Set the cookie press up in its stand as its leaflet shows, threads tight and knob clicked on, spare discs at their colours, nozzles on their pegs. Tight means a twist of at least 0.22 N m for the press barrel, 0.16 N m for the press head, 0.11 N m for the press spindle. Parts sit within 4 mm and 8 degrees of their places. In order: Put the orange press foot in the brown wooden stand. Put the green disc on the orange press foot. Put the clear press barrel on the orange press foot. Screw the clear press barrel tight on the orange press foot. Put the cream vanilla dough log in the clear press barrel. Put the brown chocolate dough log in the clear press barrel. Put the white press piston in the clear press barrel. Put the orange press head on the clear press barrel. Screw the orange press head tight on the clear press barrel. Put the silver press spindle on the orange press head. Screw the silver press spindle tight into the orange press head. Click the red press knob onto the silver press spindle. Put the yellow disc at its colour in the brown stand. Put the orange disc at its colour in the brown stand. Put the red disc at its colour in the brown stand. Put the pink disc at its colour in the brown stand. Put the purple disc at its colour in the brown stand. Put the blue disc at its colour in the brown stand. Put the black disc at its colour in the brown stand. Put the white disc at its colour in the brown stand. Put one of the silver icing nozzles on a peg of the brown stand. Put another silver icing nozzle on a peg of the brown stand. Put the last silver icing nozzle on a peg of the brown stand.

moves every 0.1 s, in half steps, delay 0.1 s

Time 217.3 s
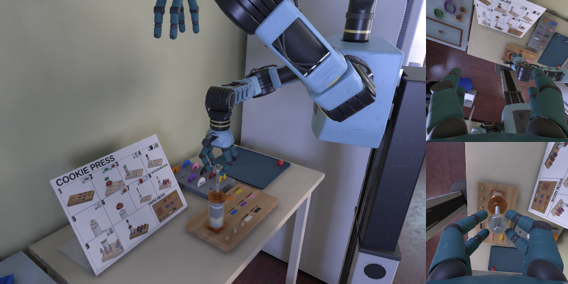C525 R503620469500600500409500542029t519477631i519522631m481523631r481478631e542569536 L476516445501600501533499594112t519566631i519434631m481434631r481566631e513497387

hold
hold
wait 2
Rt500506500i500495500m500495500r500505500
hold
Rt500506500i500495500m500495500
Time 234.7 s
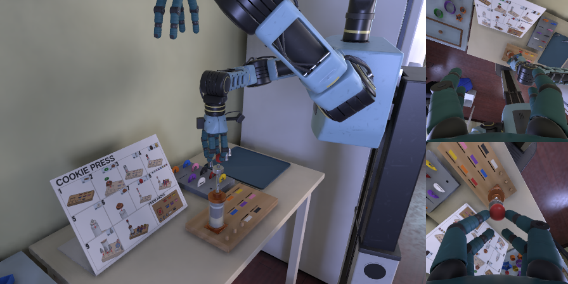C525 R501608468500600500529500404022t519482631i519520631m481516630r481487630e538559534 L476516445501600501533499594112t519566631i519434631m481434631r481566631e513497387

Rt500504499m500499500r500501500
Ri500493498r500502499
hold
hold
R499510503i500494498r500499500
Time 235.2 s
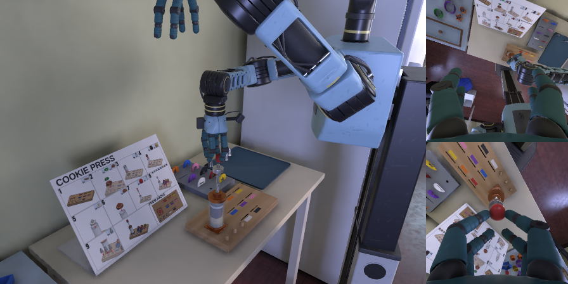C525 R501608468500600500529500404022t519482631i519520632m481516630r481488629e538559534 L476516445501600501533499594112t519566631i519434631m481434631r481566631e513497387

R493518504
R493518504m500501500
R497510502
hold
Rm500499500r500501500
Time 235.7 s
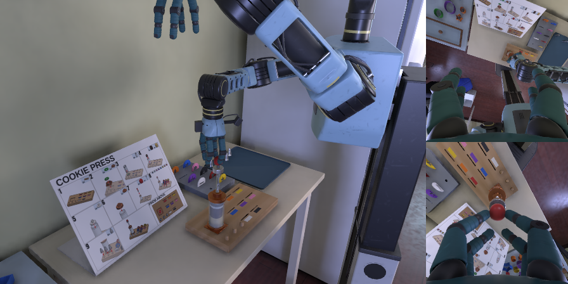C525 R499611469501600500529500404022t519482631i519520631m481516630r481487629e538560534 L476516445501600501533499594112t519566631i519434631m481434631r481566631e513497387

Ri500493498
R504500502t500505499
hold
Rt500504499i500494498
Rt500503499m500501500r500499501
Ri500495499m500502500r500498501
Rt500502499i500496499m500503500
Rr500498500
